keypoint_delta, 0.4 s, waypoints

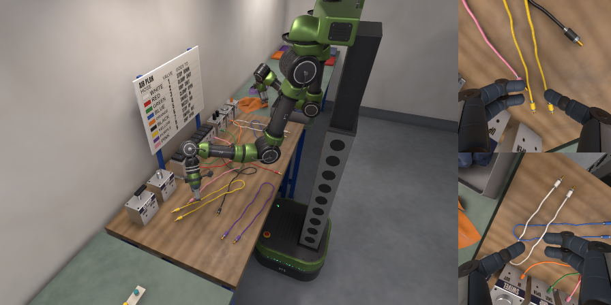R 196 770 1490, 17 98 3, 19 -1 -98, 26, tips 0 -22 129, 12 21 130, -12 21 130. L -173 884 809, -3 100 10, 27 10 -96, 26, tips 0 22 130, 12 -21 130, -12 -21 130. Base. Camera 969, -2 62 78, 100 3 0

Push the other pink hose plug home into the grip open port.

R501499498498500501498501501t500500500i500500500m500500500 L501500497499501498497500507t500500500i500500500m500500500 B521473500
